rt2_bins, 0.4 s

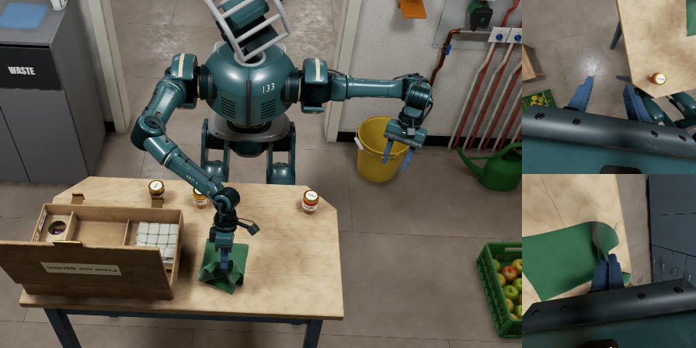R 610 -51 101, 42 -2 -91, 90 -4 42, 2. L 369 441 301, 34 -16 -92, -43 -90 0, 50. Base. Camera 1552 27 1586, -66 1 -75, -2 100 3

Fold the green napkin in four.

0 111 128 120 128 128 126 255 128 128 128 128 128 128 139 128 128 128
